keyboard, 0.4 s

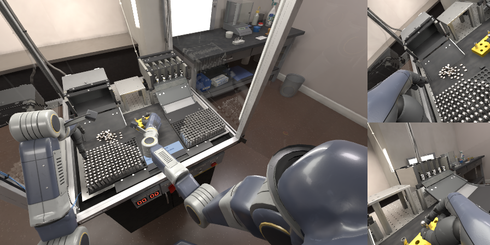R -204 594 596, -61 47 63, 57 -29 77, 0, tips 15 37 124, 16 57 126, 7 44 68, -10 41 60, -22 41 55. L -364 469 344, 0 100 0, 48 0 -88, 96, tips 15 12 123, 21 -106 124, 4 -106 125, -13 -107 122, -28 -104 102. Camera 658, 0 73 69, 100 0 0

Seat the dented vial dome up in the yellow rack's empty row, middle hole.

R> a4 f7 w2
